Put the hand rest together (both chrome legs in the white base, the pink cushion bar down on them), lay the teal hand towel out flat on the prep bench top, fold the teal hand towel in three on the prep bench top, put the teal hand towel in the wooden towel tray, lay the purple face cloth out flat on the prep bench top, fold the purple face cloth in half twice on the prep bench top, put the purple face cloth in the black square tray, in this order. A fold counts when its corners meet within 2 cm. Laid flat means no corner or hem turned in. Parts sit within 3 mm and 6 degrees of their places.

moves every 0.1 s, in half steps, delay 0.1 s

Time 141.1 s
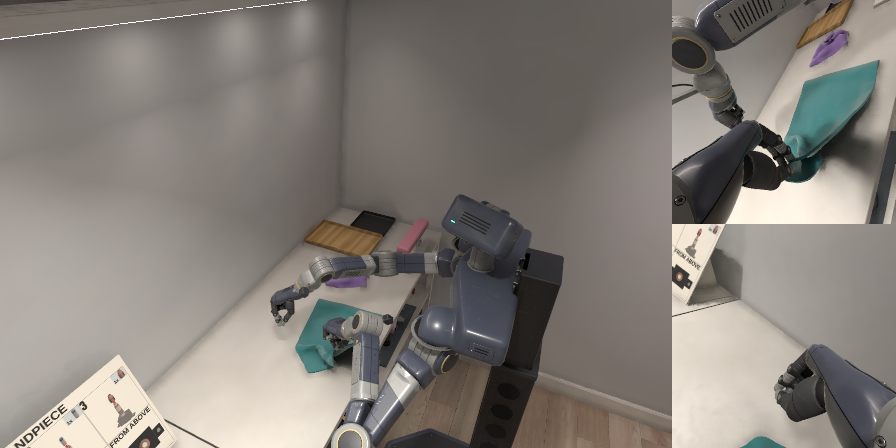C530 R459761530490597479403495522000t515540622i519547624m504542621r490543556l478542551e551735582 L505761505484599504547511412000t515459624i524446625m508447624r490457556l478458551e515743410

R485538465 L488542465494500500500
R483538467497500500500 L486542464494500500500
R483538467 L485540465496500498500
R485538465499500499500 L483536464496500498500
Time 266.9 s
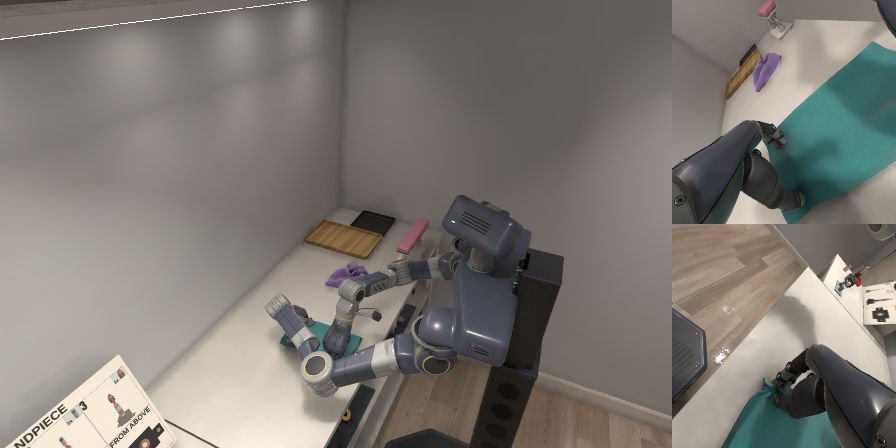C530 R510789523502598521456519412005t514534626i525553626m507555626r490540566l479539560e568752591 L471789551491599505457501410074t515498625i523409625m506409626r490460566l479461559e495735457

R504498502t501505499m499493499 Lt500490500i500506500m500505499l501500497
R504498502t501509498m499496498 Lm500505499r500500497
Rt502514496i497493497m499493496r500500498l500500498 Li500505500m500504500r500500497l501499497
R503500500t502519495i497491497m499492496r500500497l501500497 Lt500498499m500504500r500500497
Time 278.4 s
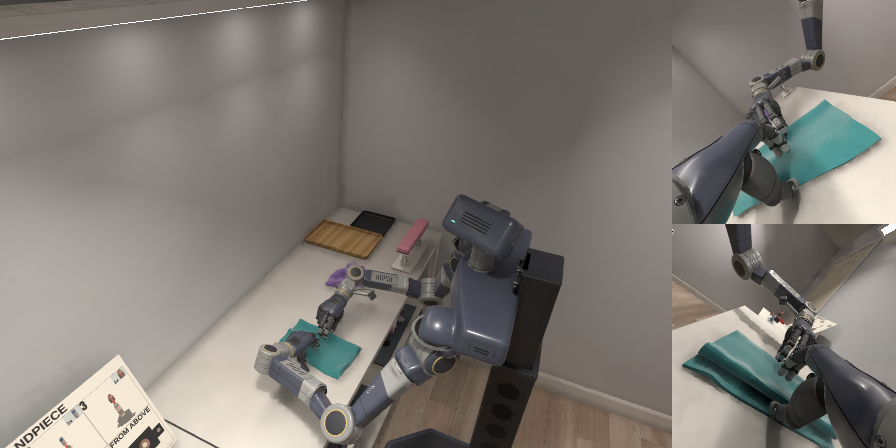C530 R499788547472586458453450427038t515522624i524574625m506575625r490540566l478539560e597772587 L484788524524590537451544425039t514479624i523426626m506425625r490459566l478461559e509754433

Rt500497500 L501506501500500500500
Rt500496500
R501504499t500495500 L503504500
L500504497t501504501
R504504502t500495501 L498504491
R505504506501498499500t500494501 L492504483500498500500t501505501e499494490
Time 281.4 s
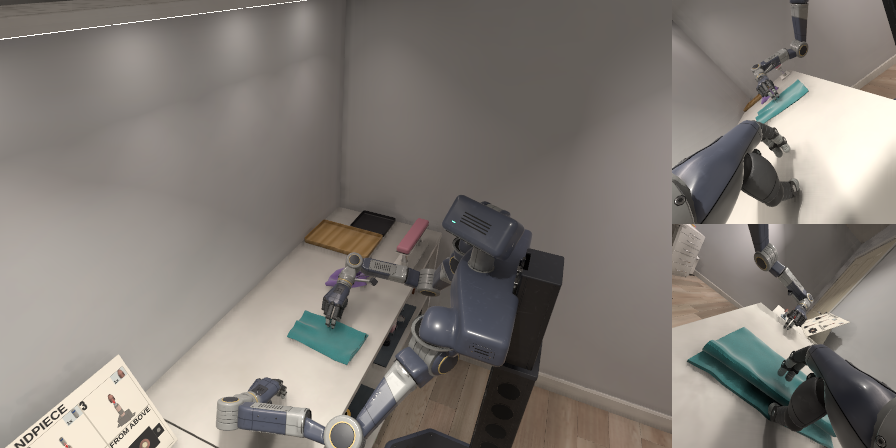C530 R505788562481591464459459419041t515519624i524574625m506575625r490540566l478539560e597766595 L460788475516594531457535417040t515481624i523426626m506425625r490459566l478461559e510744418

hold
hold
hold
L503496506e497494497
L506486513
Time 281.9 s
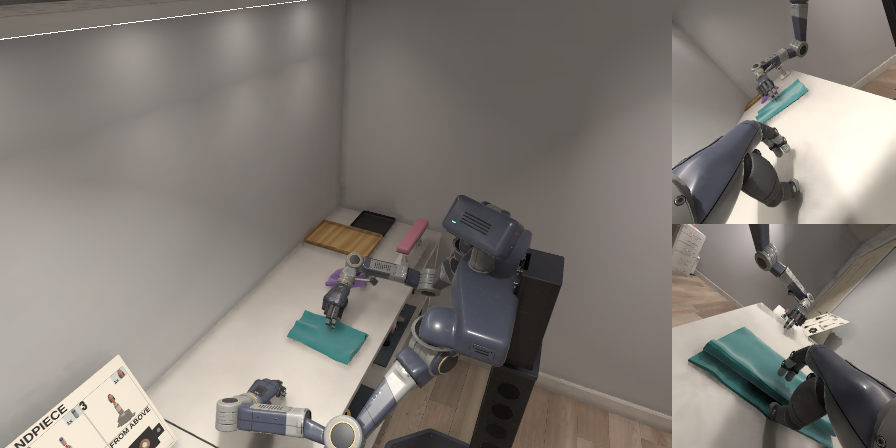C530 R505788562481591464459459418040t515520624i524574625m506575625r490540566l478539560e597766595 L460788475516594531457535416041t515481624i523426626m506425625r490459566l478461559e510744418

L514474528t499504501
L523466544t500497500
L535470557501502499500t500495500
L542480567504502499500e507514505
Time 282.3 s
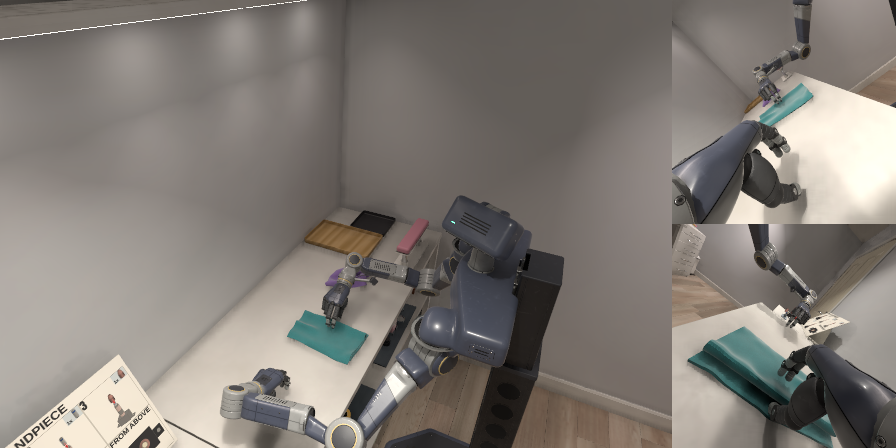C530 R505788562481591464459459418040t515519624i524574625m506575625r490540566l478539560e597766595 L464783482516594531457535416044t515485625i523426626m506425625r490459566l478461559e510744416

L545494570506502497500t500497500
Rt498491501 L545502567507502496500
L547504570507504496500e506522516
L550502573506504497500
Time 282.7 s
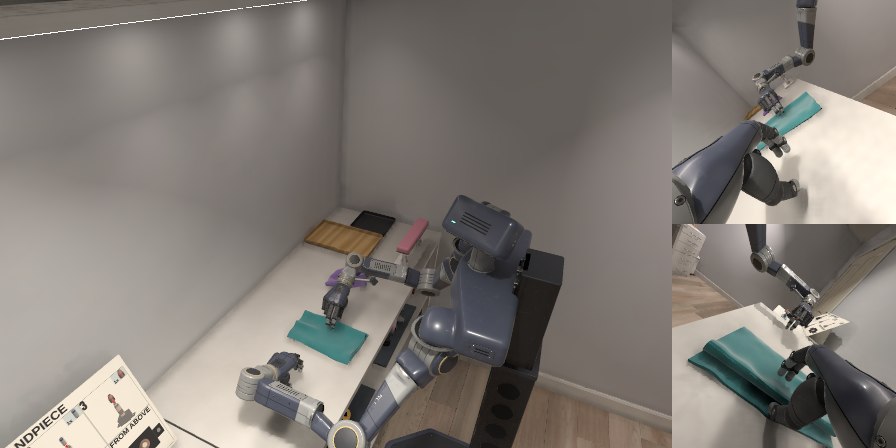C530 R505788562481591464459459418040t515519625i524574625m506575625r490540566l478539560e597766595 L473782497519592534456539419040t515481625i523426626m506425625r490459566l478461559e512749418

L549500575506502497500
Rt498491500 L544500576506502497500
L543500574506504497500e494512529
L543500572506504497500
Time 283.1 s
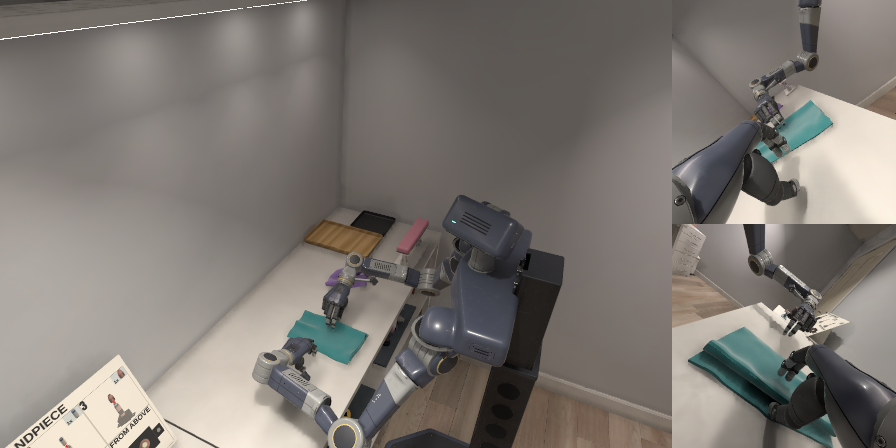C530 R505788562481591464459459418040t515520625i524574625m506575625r490540566l478539560e597766595 L484782514522590537455543422040t515481625i523426626m506425625r490459566l478461559e513753423

L541500566506502497500
L537500556
L526498538504500499500e495504515
L516498523
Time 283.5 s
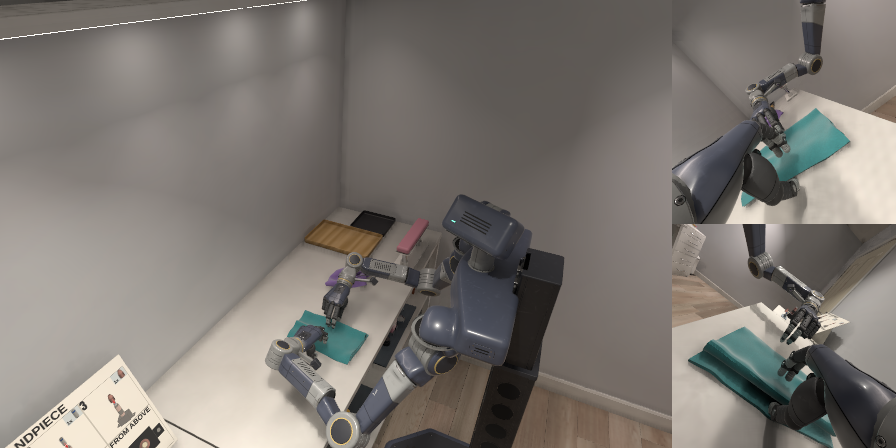C530 R505788562481591464459459418040t515520624i524574625m506575625r490540566l478539560e597766595 L492782528524589540455546424040t515481625i523426626m506425625r490459566l478461559e512756429

L508500512
Rt498490500
hold
L501498499
hold
L506500500
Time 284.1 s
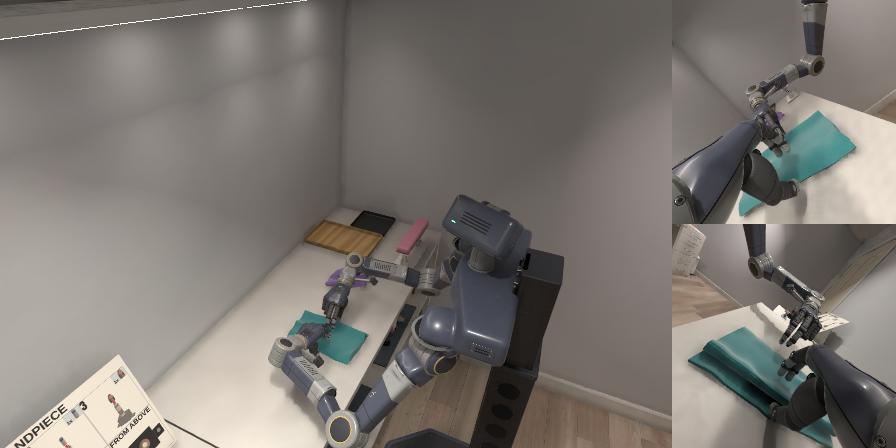C530 R505788562481591464459459418040t515519624i524574625m506575625r490540566l478539560e597766595 L493782530524588541455547424040t515481625i523426626m506425625r490459566l478461559e512756430

L510502502
L515504505
L522506507
L531510510
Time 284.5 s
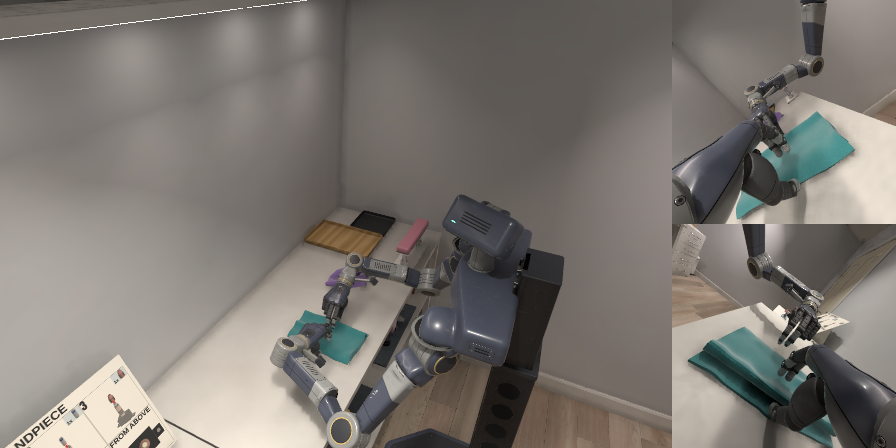C530 R505788562481591464459459418040t515519624i524574625m506575625r490540566l478539560e597766595 L495783530524588541455547424040t515481625i523426626m506425625r490459566l478461559e513757430

Rt499491501 L533514510
Rt499492501 L524518508500502500500
L510520505
L503518500
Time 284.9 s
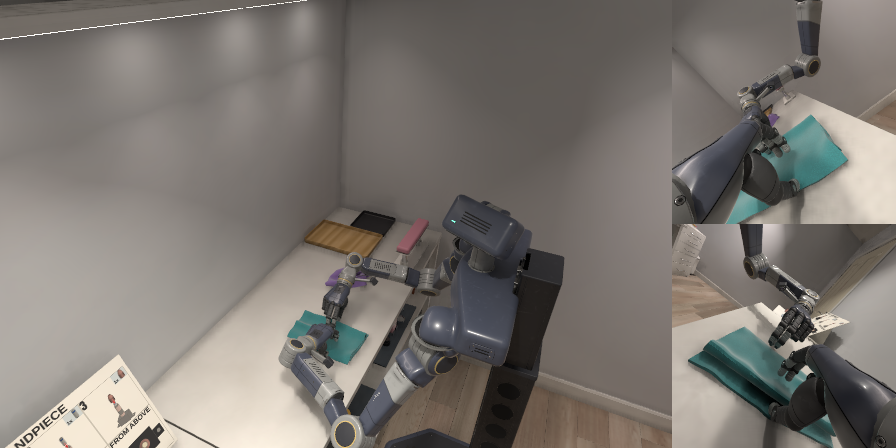C530 R505788562481591464459459418040t515519624i524574625m506575625r490540566l478539560e597766595 L501786532524588541455547425040t515481625i523426626m506425625r490459566l478461559e516760430

L501512499
L503510500
Lt500504500
L503508503t500506500
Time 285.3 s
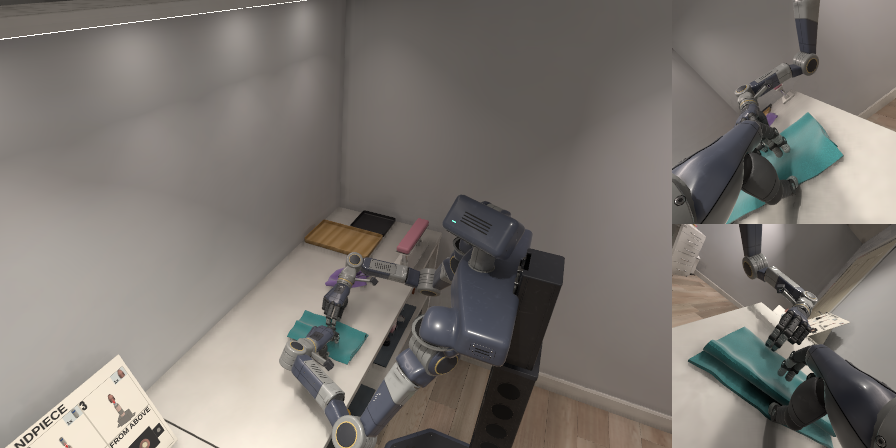C530 R505788562481591464459459418040t515519624i524574625m506575625r490540566l478539560e597766595 L501788532524588541454547425036t515477624i523426626m506425625r490459566l478461559e516761430

hold
Lt501507501
L501506499t501508502
Rt499492500 L500506497
L497506494t501510502
L495506488
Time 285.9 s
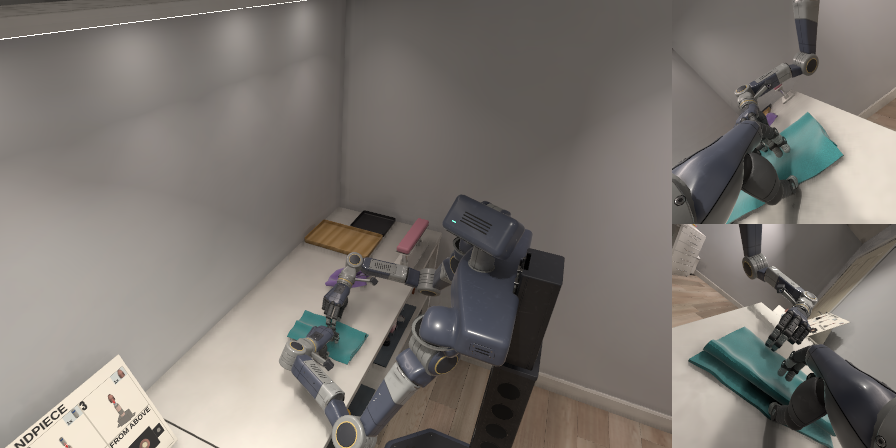C530 R505788562481591464459459418040t515520624i524574625m506575625r490540566l478539560e597766595 L501788532524588541454547425035t515476624i523426626m506425625r490459566l478461559e516761430

Rt499492501 L492506485t501512501
L492506483t500513501
L492506483t500514501e499496490
L494504484t500515501
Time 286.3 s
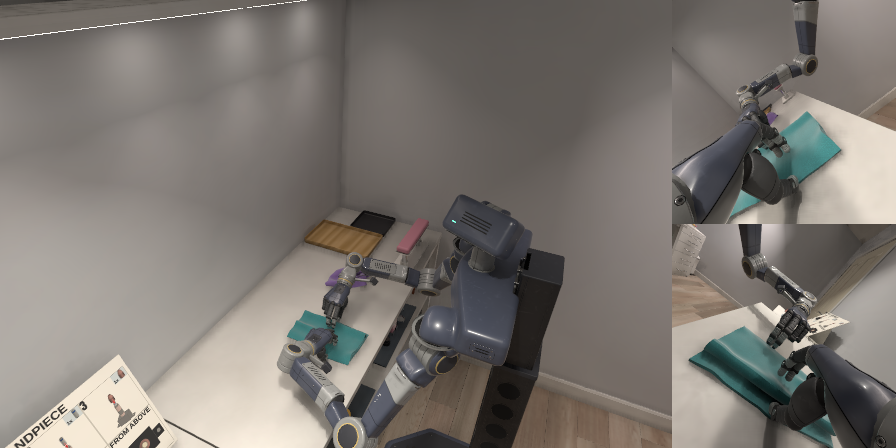C530 R505788562481591464459459418040t515520624i524574625m506575625r490540566l478539560e597766595 L500788529524588541454548425036t515477624i523426626m506425625r490459566l478461559e517761429

L494506484t500515501
L494506484t500515501
L496506487t500515501
L498506491t500516501
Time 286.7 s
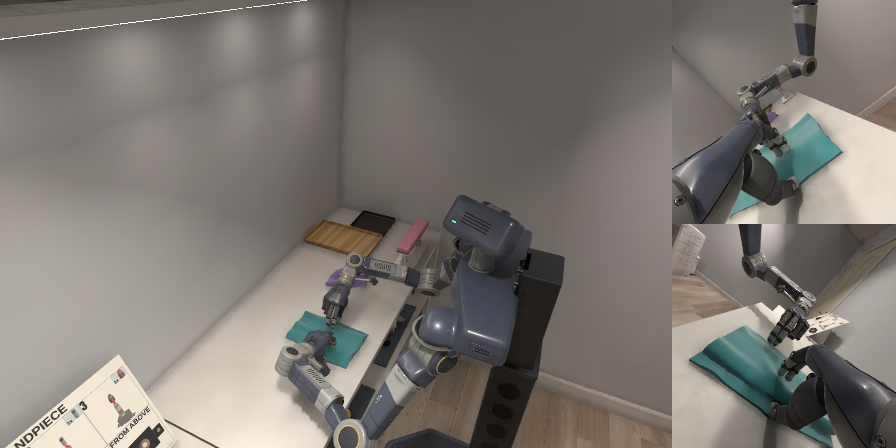C530 R505788562481591464459459418040t515520624i524574625m506575625r490540566l478539560e597766595 L498788526524588541454548425037t515478624i523426626m506425625r490459566l478461559e517760427

L497506494
Lt500516501
Lt500516500
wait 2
L497510494
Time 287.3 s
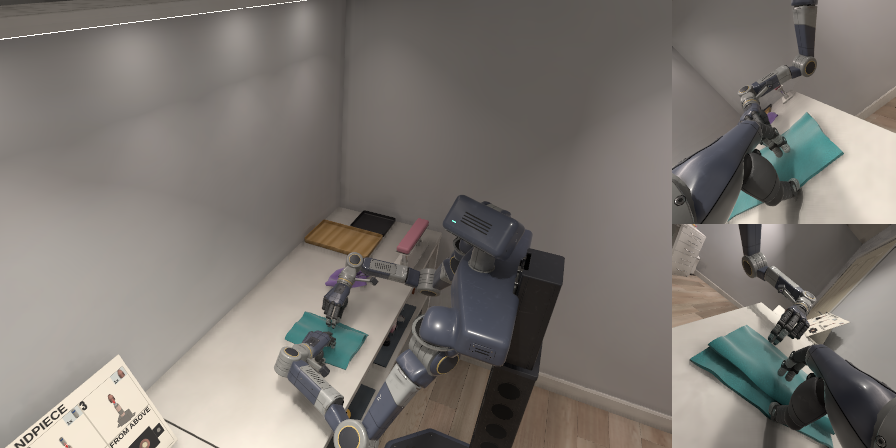C530 R505788562481591464459459418040t515520624i524574625m506575625r490540566l478539560e597766595 L498787526524588541454547425040t515481624i523426626m506425625r490459566l478461559e517760427

L494510487
Rt499491500 L490510480
L486510472497500500500
L483510467t500516501
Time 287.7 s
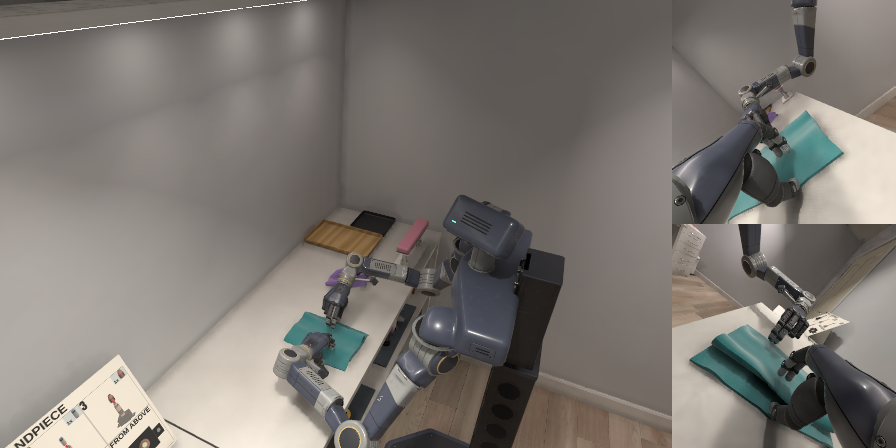C530 R505788562481591464459459418040t515520624i524574625m506575625r490540566l478539560e597766595 L497787524524588541454547425039t515480624i523426626m506425625r490459566l478461559e518760426

L483510464499500501500
L483510464e504492483
Rt500499501i500499500m500499500 L482510462496498501500
Rt501506500i500497500m500497500r500501498l501500498 L481508461t500517501
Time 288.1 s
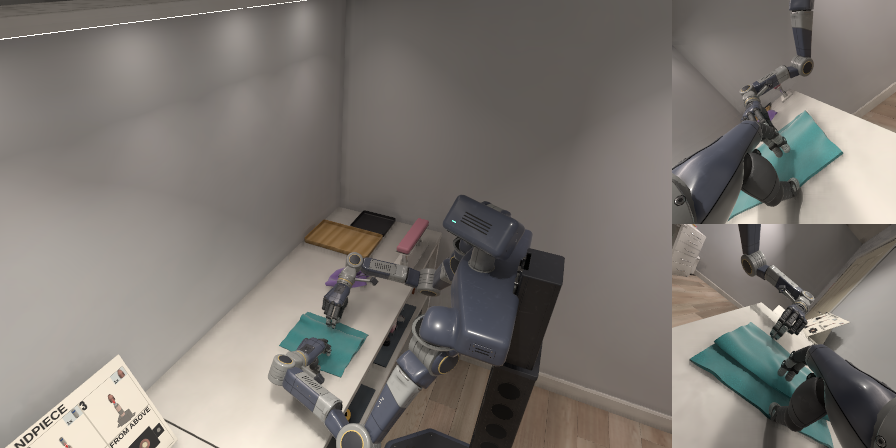C530 R505788562481591464459459418040t515519624i524574625m506575625r490540566l478539560e597766595 L494787517524589540454547424039t515480624i523426626m506425625r490459566l478461559e518759423

Rt500501500i500499500m500499500r500501500l501500500 L479508462
Rt500505499i500497499m500496499r500500499l501500499 L479508462499500501500
Rt500496500i500502500m500502500r500500501l500500501 L478510461
Rt499494501 L479512462497500500500
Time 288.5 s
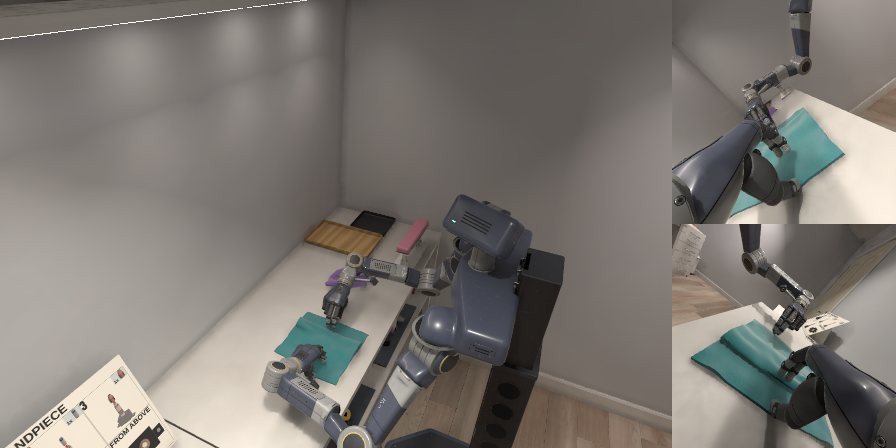C530 R505788563481591464459459418033t515524624i524572625m506572625r490541565l479539559e597766595 L489787509523589539454545423040t515481625i523426626m506425625r490459566l478461559e519757420

Rt500493502r500500501 L479512462t500517500
Rt500492501 L482512459496500501500e498488489
Rt500492501 L484512461
L484512461
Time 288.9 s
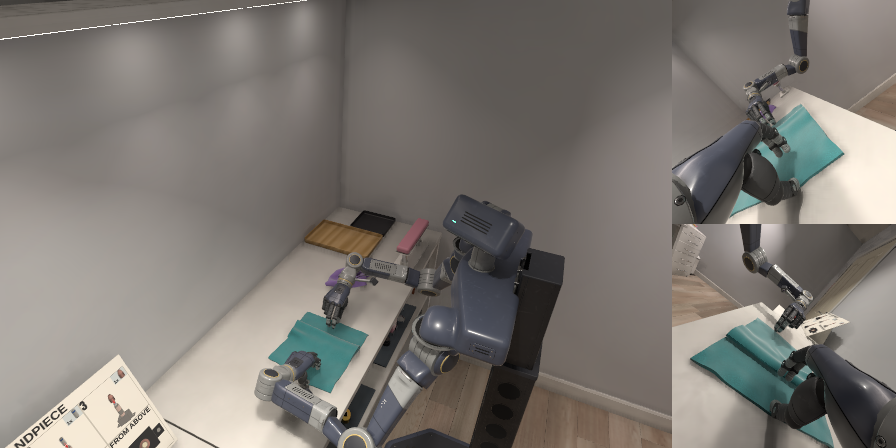C530 R505788562481591464459459418036t515523624i524574625m506575625r490540566l479539559e597766595 L485788502522590537454543423039t515480624i523426626m506425625r490459566l478461559e519755418

Rt500492501 L482512462497500500500
Rt500491501 L482512462496500501500
L484510461
L484508458499500501500
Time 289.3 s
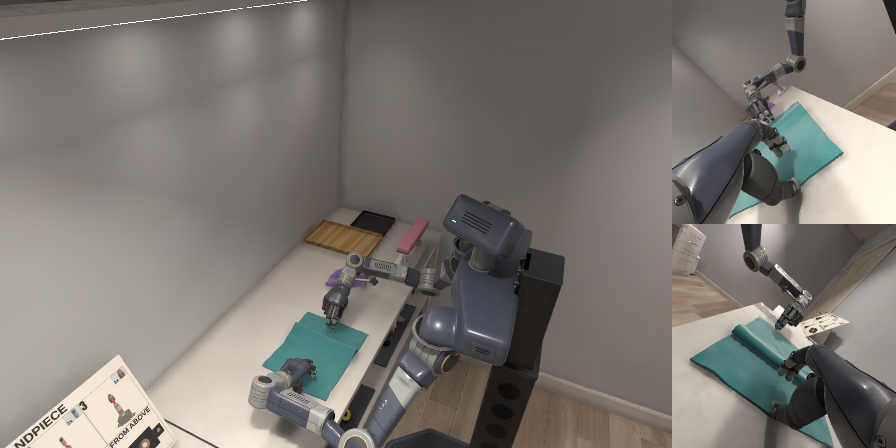C530 R505788562481591464459459418038t515521624i524574625m506575625r490540566l479539559e597766595 L482788494521591536453542422039t515479624i523426626m506425625r490459566l478461559e518754416

Rt500491500 L484508458499500501500e495486488
L482508459497500500500
Rt500490500 L481508461497500500500t500517500
Rt500491501 L481510461497500500500t500516500
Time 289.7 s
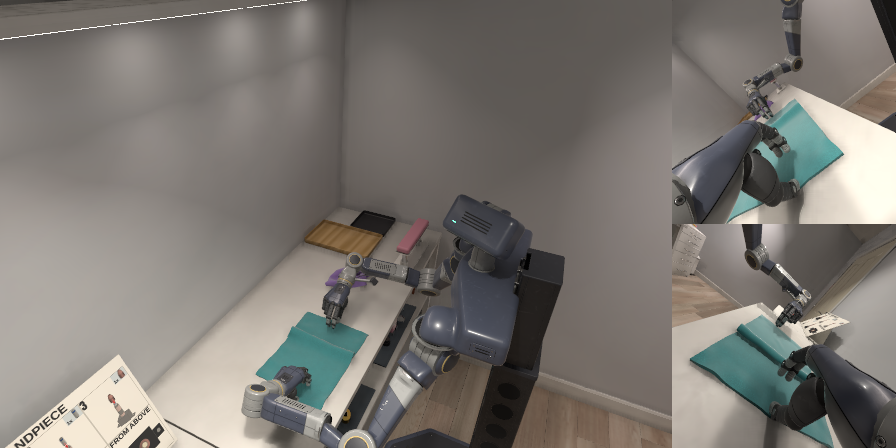C530 R505788562481591464459459418039t515520624i524574625m506575625r490540566l479539559e597766595 L478788486520592535453540422041t515481624i523426626m506425625r490459566l478461559e518751414

Rt500491501 L481510464496500501500
L483510467t500515500
Rt500491501 L486510470
L491508475t500514500
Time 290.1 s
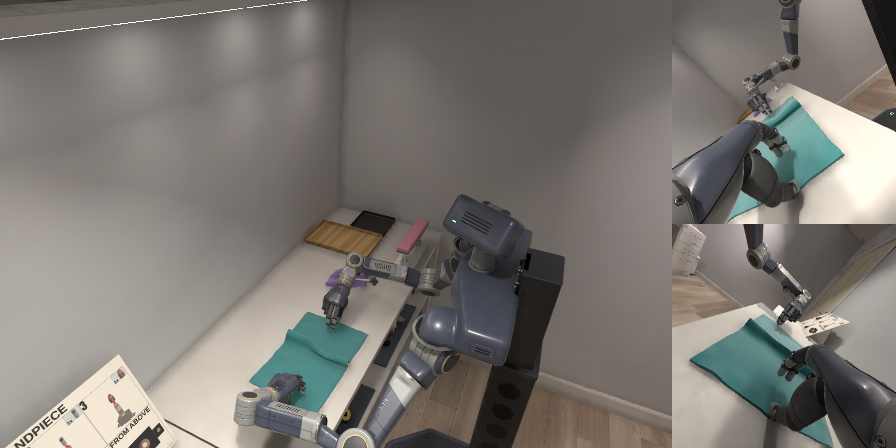C530 R505788562481591464459459418040t515520624i524574625m506575625r490540566l479539559e597766595 L474788479520592533452538421041t515482624i523426626m506425625r490459566l478461559e517749413

L495508486t500514501
Rt500491501 L498508491t500513501
Lt500512501
hold
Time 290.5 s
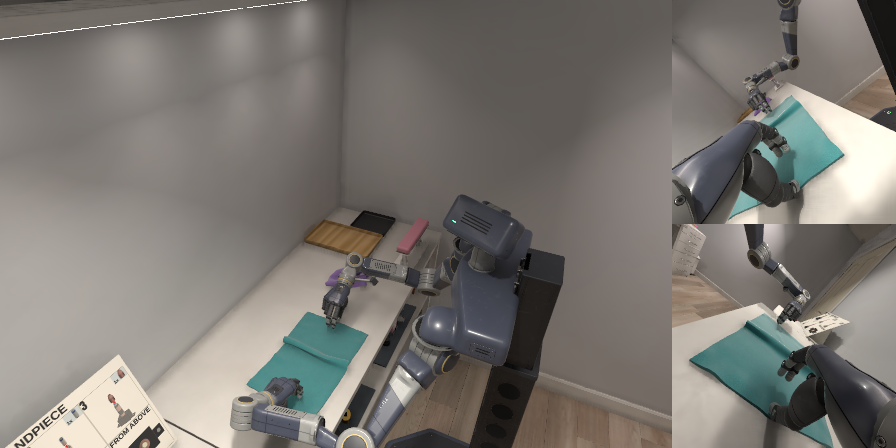C530 R505788562481591464459459418040t515519624i524574625m506575625r490540566l479539559e597766595 L472788476520592533452538421041t515482624i523426626m506425625r490459566l478461559e516748413

Lt501512500
hold
L500510494t501512500
L499508493500500500500
Rt500490501 L498508489t501512501
L494508484
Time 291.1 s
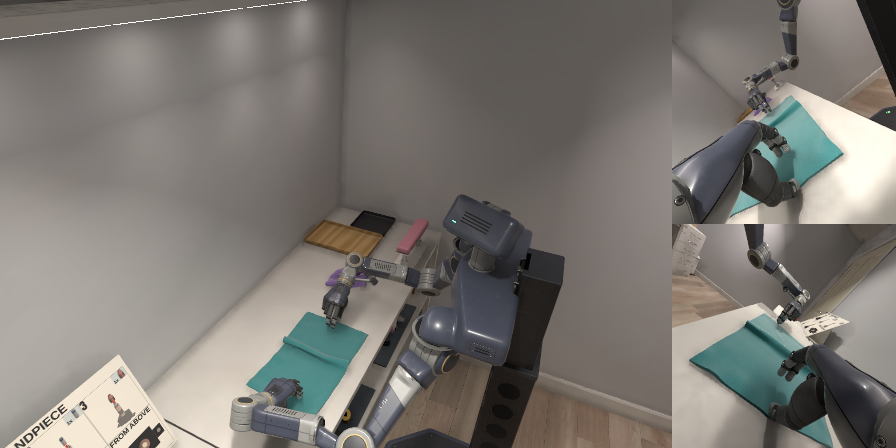C530 R505788562481591464459459418040t515520624i524574625m506575625r490540566l479539559e597766595 L472788475519593532452538421040t515481624i523426626m506425625r490459566l478461559e516748413

L491508481497498500500
L493508480
L493508480499500501500
L492508483e493490498
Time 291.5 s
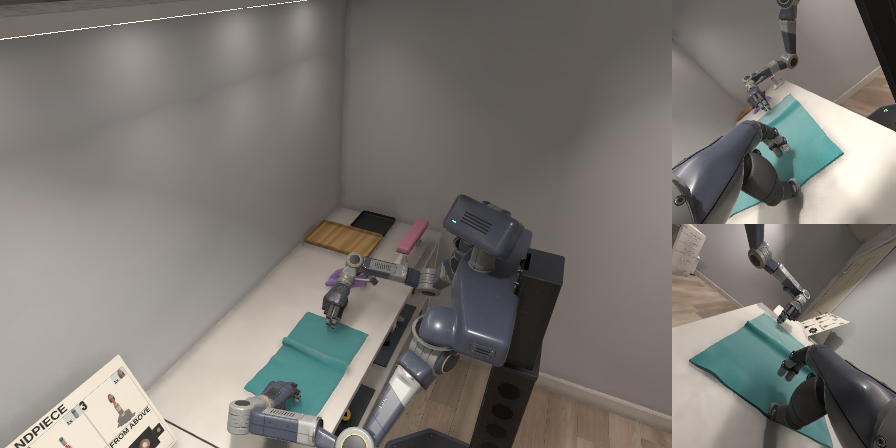C530 R505788562481591464459459418040t515519625i524574625m506575625r490540566l479539559e597766595 L471788472519593532452537420039t515480624i523426626m506425625r490459566l478461559e516747412

L495508488
L498508491
hold
Lt500513500
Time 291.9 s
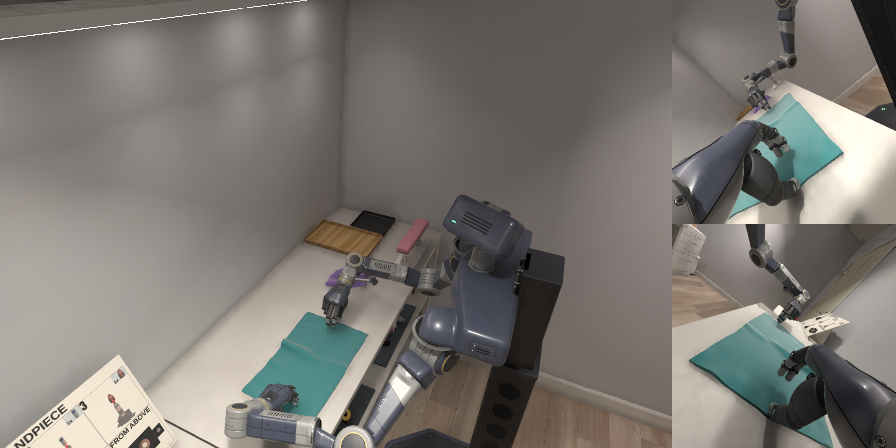C530 R505788562481591464459459418040t515519625i524574625m506575625r490540566l479539559e597766595 L469788470518593531452536420039t516480624i523426626m506425625r490459566l478461559e515746412

Rt499490500
Lt499513500
Lt499512501
Rt499491501 L500506497
R501502501 L499504499
R500498500 L497498500499498499500
R497490500 L494488505499496499500
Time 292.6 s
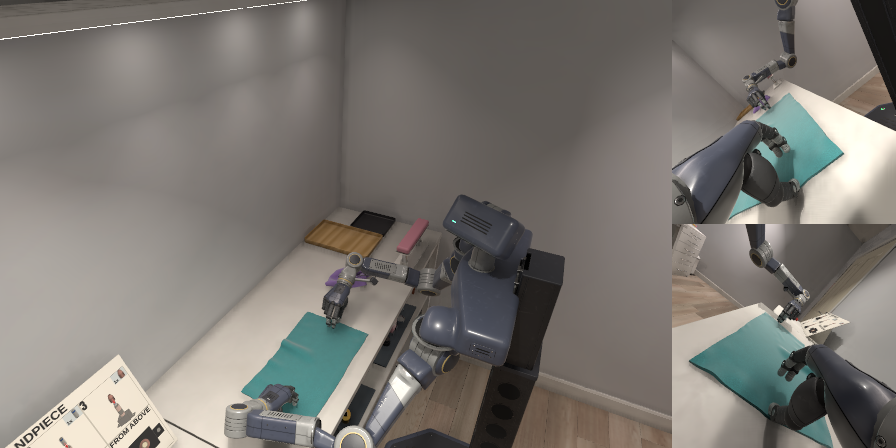C530 R505788562481591464459459418041t515518625i524574625m506575625r490540566l479539559e597766595 L469788469518593531452536420041t515481624i523426626m506425625r490459566l478461559e515745412

R491482502 L490478509500494500500t499508500
R484482506500502500500t499497500 L479478519500490500500t499504500
R477488510t500504499 L467486529499488501500t500494500
R471496513500502500500t501507499 L462496532499486501500t500491500
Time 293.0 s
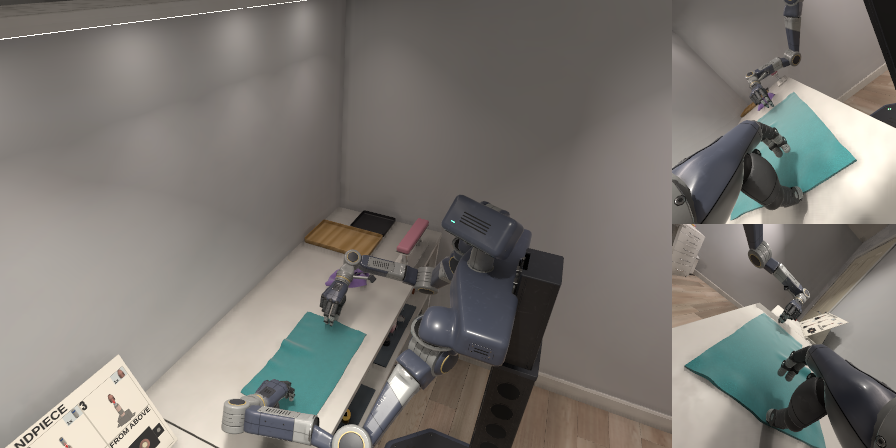C530 R503785563481592464458460419048t514511625i524574625m506575625r490540566l479539559e594764596 L466784472517593531456536418050t514491625i523426626m506425625r490459566l478461559e514744412

R468498515501502499500t501507499 L462498532499486501500t501491500
R470498514501504499500 L463498534499486501500e478488520
R471498513e475480509 L464498535499486501500
R471498513501502501500 L463498534499484501500
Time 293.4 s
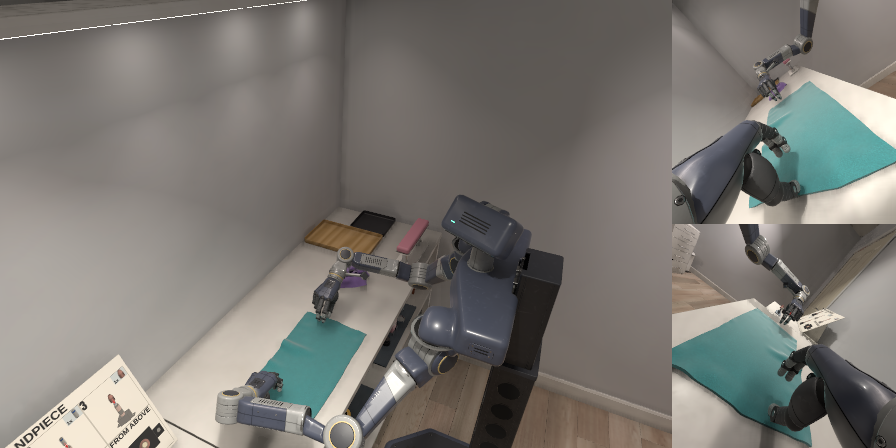C530 R495784566481592465456461419041t515518624i524574625m506575625r490540566l479539559e588761598 L457784479514594532465534413041t515482625i523426626m506425625r490459566l478461559e509742417

R468498513503502500500 L463498534498484504500
R470498514501504499500 L462500532497486503500
R472500514 L462502532499486501500
R472502514501504501500 L463500534499486501500
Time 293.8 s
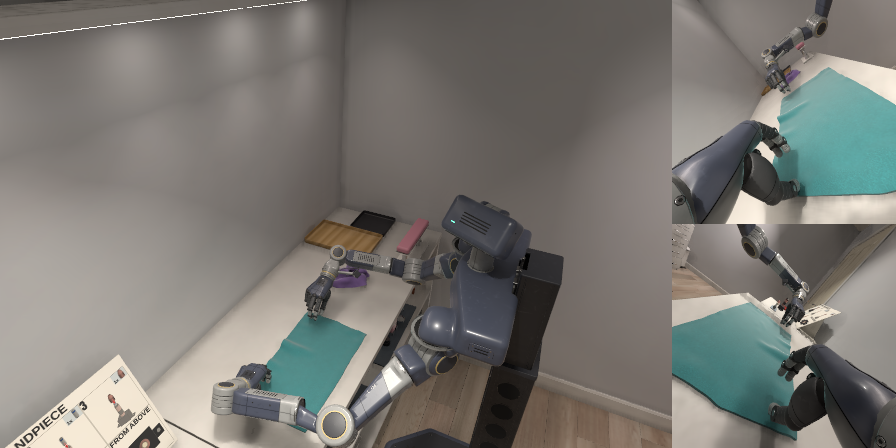C530 R488784569481592466455462420040t515519624i524574625m506575625r490540566l479539559e582756599 L448784487509595531474533409041t515481625i523426626m506425625r490459566l478461559e504740423

R471502513 L463498531499486501500
R477508510503502500500 L472504525499488501500
R484520506 L485518519499492501500
R491522505 L492522512
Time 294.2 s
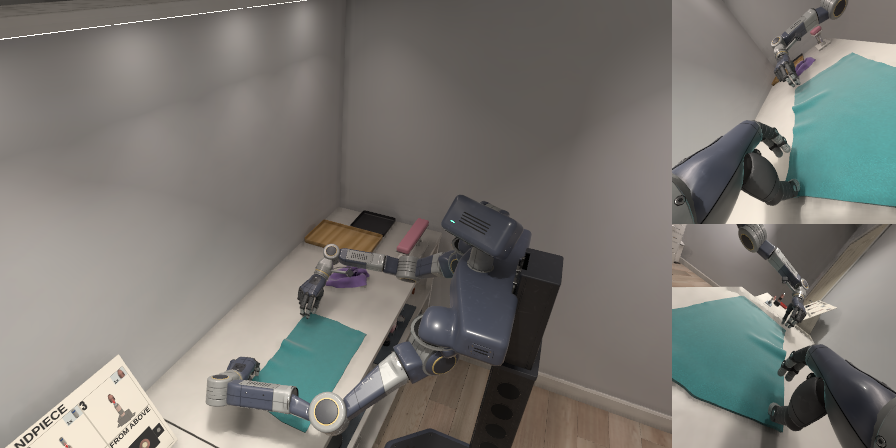C530 R482785572481593468453462420040t515519624i524574625m506575625r490540566l479539559e576753598 L439785493506595531484532407041t515481625i523426626m506425625r490459566l478461559e501739430

R498518504 L497516506
L501508501
R504508499 Lt499500499
Rt499498501
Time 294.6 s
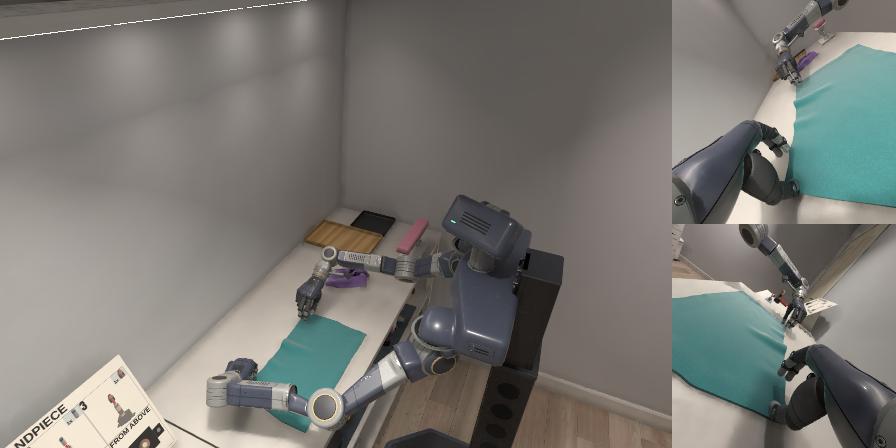C530 R480788573480593468453463420038t516521624i524574625m506575625r490540566l479539559e574752597 L438788495505595531485531406040t515481625i523426626m506425625r490459566l478461559e500739433

R501508499t499497501
hold
Rt498496501
Rt498495501 Lt500501501
L501504499
Rt498494500 L497504494
L495506488
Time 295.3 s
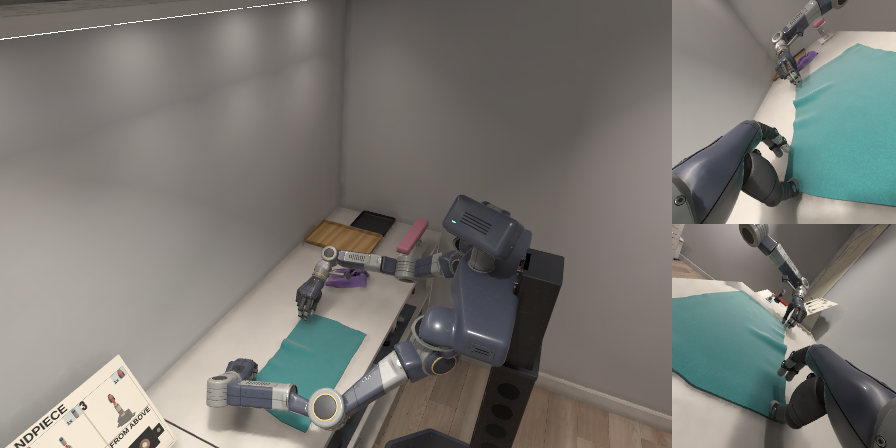C530 R480788573481593469453463420038t516522624i524574625m506575625r490540566l479539559e574752597 L438788495505595531485531406039t515480624i523426626m506425625r490459566l478461559e500739433

Rt498494500 L494504481t499504501
Rt498493501 L494504478
Rt497493501 L493504480t499507501
Rt497493501 L494504481
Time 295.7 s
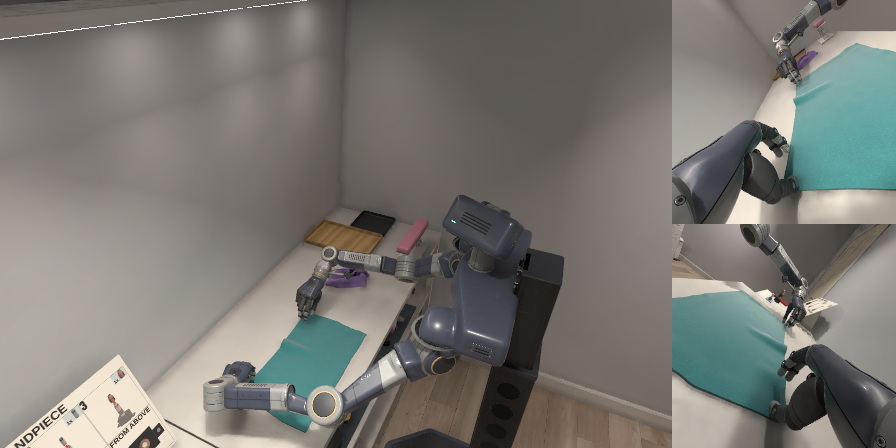C530 R480788573481593468453463420038t516521624i524574625m506575625r490540566l479539559e574752597 L436789491505595531485531406036t516476624i523426626m506425625r490459566l478461559e499738434

Rt497493501 L497504484t498509500
Rt497492501 L498504489t498510500
Lt498510500
Lt499509501
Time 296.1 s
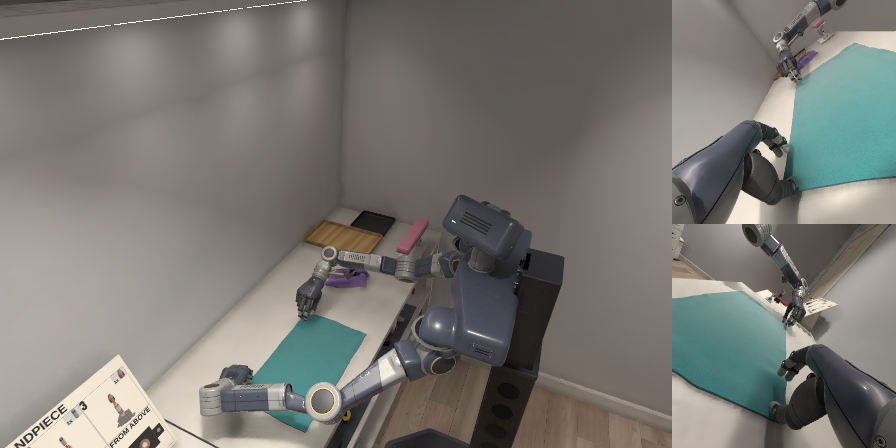C530 R480788573480593468453463420039t516521624i524574625m506575625r490540566l479539559e574752597 L435789489505595531485531406037t515478624i523426626m506425625r490459566l478461559e498737435

Lt499509501
Rt497492500
Rt497489500i500502500m500502500 Lt499511501i500498500m500498500
R503504500t497487500i500503500m500503500 L501504499t499512501i500497500m500497500
R506496497501500499500 L501500499t499513501
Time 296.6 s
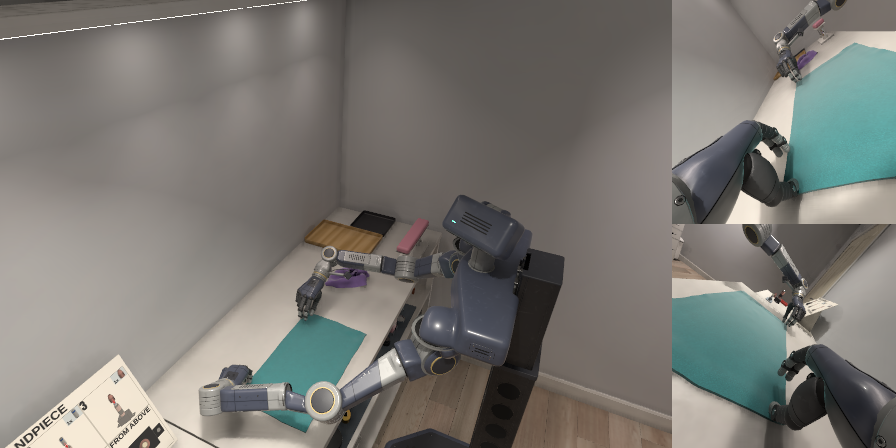C530 R480788573480593468453463420041t515520624i524575625m506576625r490540566l479539559e574752597 L434788489505595531485531406041t515481624i523425626m506424625r490459566l478461559e498737436

R508482490503498497500t497488500 L503494500497502500500t499512500
R511468479504498496500t499491500e502490511 L504484502496502501500e497486494
R513466458507498496500t501499500 L510478508496504501500
R516478440510496496500t502507500 L512476513496506501500t500501500
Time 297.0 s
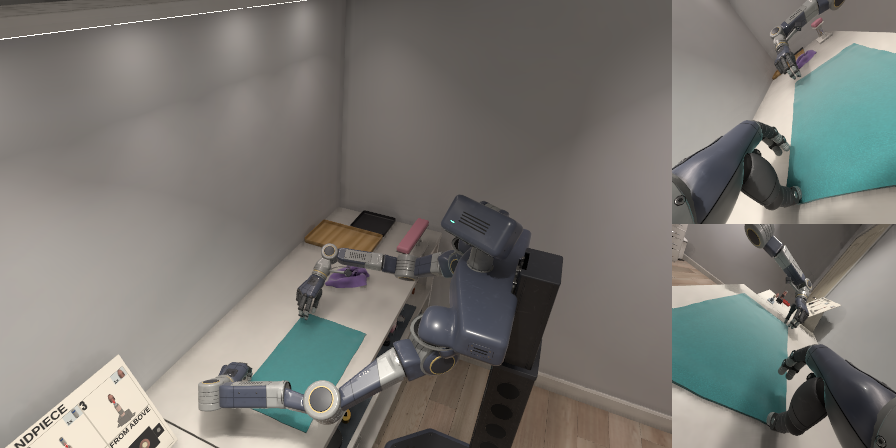C530 R481784569483594471453467418055t512507624i524577625m506578625r490540566l479539559e575751598 L434786489505596528484529406054t514492625i523423626m506422625r490459566l478461559e498735435

R518490430509496495500t502508500 L515482519494508503500t501493500
R519494429507498496500t502507500 L517490522493510504500t501491500
R521494427507498496500 L517496522491510502500
R521492425509498495500e493498495 L519498524491508502500
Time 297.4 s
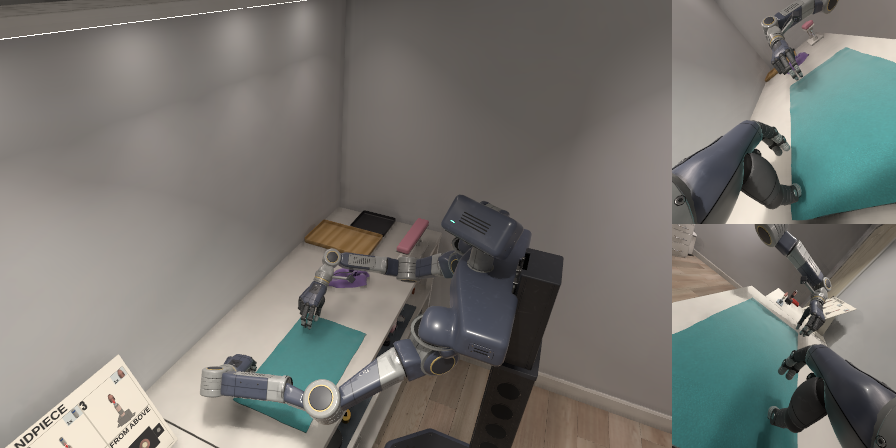C530 R485781554487597478454474415047t515515624i524577625m506578625r490540566l479539559e576753597 L437783493505597523477524406048t515486625i523423626m506422625r490459566l478461559e497734434

R519494423509498495500 L520498525490508504500
R520494420507498496500 L520498525490510504500
R521496422507498496500 L520496525493510504500
R521496425509498495500 L520496525493508504500
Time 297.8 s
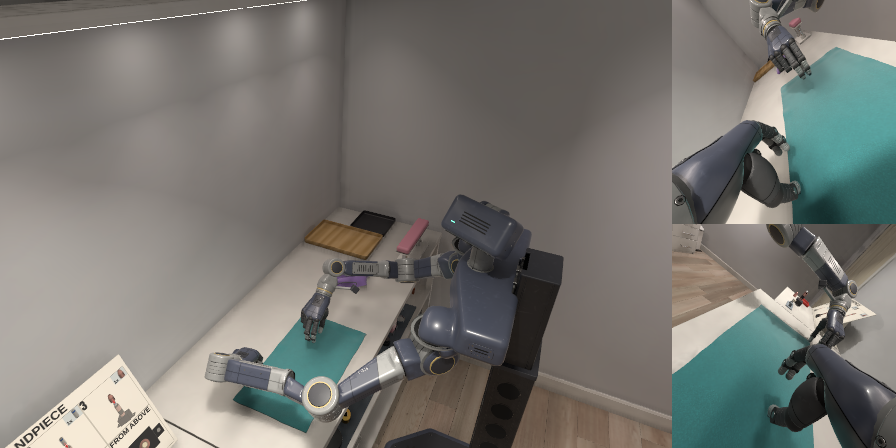C530 R489780537491598484454482413046t515516624i524577625m506578625r490540566l479539559e574753596 L441783498504599516470516406046t515484625i523423626m506422625r490459566l478461559e497733435

R519494426510498496500e471486489 L520496525491508502500
R517492426509498498500 L520496525491510502500
R514496426507498496500 L520498522491510502500e494488514
R511504426507498496500 L520498522491508502500
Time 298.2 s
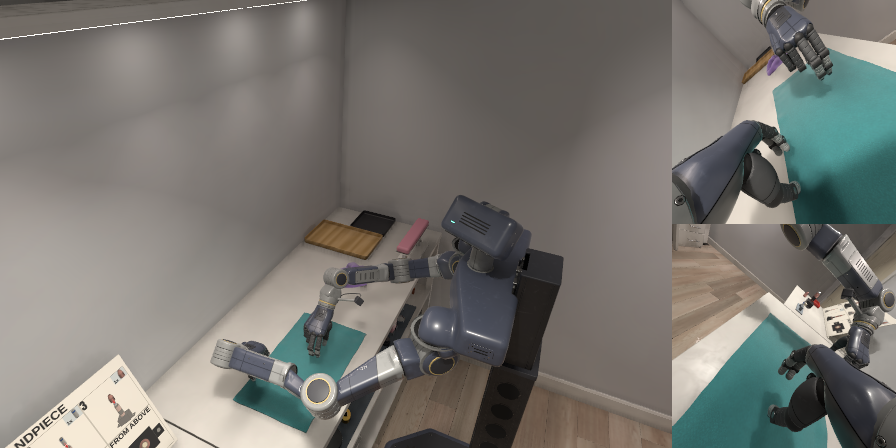C530 R493779520495599491455489411046t515516624i524577625m506578625r490540566l479539559e567751592 L444783503503600509463510408046t515484625i523423626m506422625r490459566l478461559e496732437

R508508425506500497500 L517498522493508504500
R507510424506500497500 L517500522493510504500
R505508425506500497500 L519502524491508502500
R504508429506500497500e461480457 L520506525494506503500
